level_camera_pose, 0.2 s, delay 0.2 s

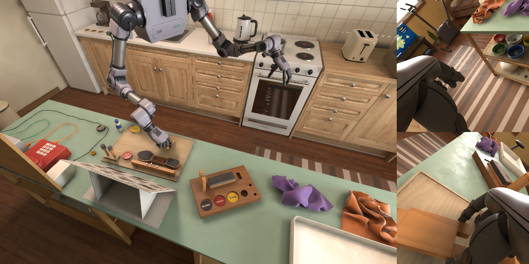R -206 835 699, 0 100 0, 91 0 -41, 36, tips 15 11 124, 23 80 126, 5 44 66, -12 42 59, -27 39 54. L 486 636 1063, 0 100 0, -67 0 74, 96, tips 15 12 123, 26 -105 124, 5 -106 125, -16 -106 122, -40 -102 103. Base. Camera 892, -1 72 69, 100 1 0
R448709425500600500591500459036t500500500i500500500m500500500r500500500l500500500 L622659516500600500433500574096t500500500i500500500m500500500r500500500l500500500 B500500500

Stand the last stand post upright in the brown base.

R452695436500600500591500459021t501505500i500495500
